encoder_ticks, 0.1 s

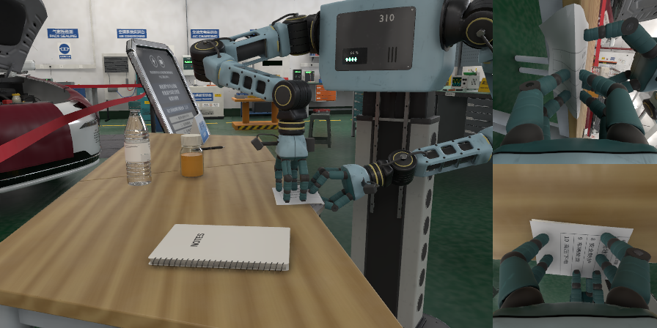R joints 74 37 -104 118 -113 76 42, 342 -88 15, 0 0 -100, -72 -70 0, 73, tips 18 -44 131, 19 44 131, -19 42 131, -19 -44 131. L joints -30 22 -45 113 -58 -3 -128, 285 -59 0, 65 -72 -26, 17 -19 97, 9, tips 18 11 130, 19 -14 131, -19 -14 131, -19 13 130. Torso joints 651. Camera 1150 407 276, -77 -60 -20, -61 79 -1
2892,2468,866,3395,763,2915,2523,73,18,-44,131,19,44,131,-19,42,131,-19,-44,131,1711,2304,1539,3334,1391,2013,587,9,18,11,130,19,-14,131,-19,-14,131,-19,13,130,651

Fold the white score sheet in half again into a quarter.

2886,2469,859,3393,754,2909,2522,74,18,-45,131,19,46,132,-19,45,132,-19,-36,132,1718,2301,1535,3329,1393,2009,588,0,18,-1,124,19,7,121,-19,7,121,-19,-7,120,650
